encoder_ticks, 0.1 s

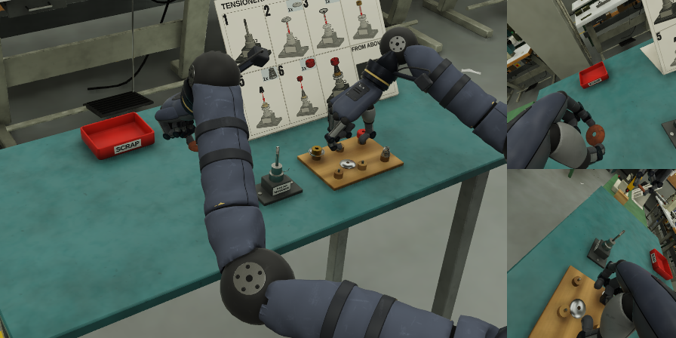R joints 72 20 -33 53 76 -96 -55, 663 -168 50, 0 0 -100, 21 98 0, 27, tips 16 18 106, 16 76 107, 6 43 74, -10 40 66, -22 39 60. L joints 88 25 -53 63 58 -84 33, 721 174 175, 1 -18 -98, -100 0 -1, 17, tips 15 -25 124, 15 -68 125, 6 -45 64, -10 -42 58, -22 -42 52. Torso joints 550. Base. Camera -95 804 852, 60 -56 -58, -67 -74 3
2868,2276,1667,2655,2909,958,1417,27,16,18,106,16,76,107,6,43,74,-10,40,66,-22,39,60,3046,2331,1449,2769,2704,1091,2423,17,15,-25,124,15,-68,125,6,-45,64,-10,-42,58,-22,-42,52,550,0,0,2048

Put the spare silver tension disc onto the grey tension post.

2863,2276,1667,2656,2909,962,1414,27,16,18,106,16,76,107,6,43,74,-10,40,67,-21,39,60,3046,2353,1456,2758,2716,1096,2391,2,15,-33,123,16,-61,124,6,-45,64,-10,-43,58,-21,-41,52,551,0,0,2048
